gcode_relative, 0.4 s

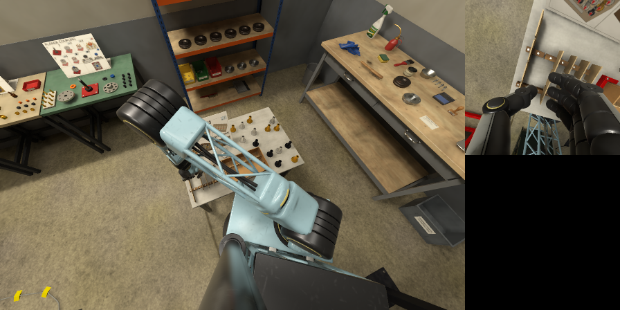R 257 547 130, 2 0 -100, 79 -62 2, 18, tips 0 -22 176, 30 19 178, 0 19 178, -30 19 178. Base. Head 13 65. Camera 0 217 1136, 42 9 -90, 22 -98 0

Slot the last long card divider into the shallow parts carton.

G91 G1 X-23.3 Y37.1 Z-24.1 A0.0 B1.1 C-13.5 S18.4
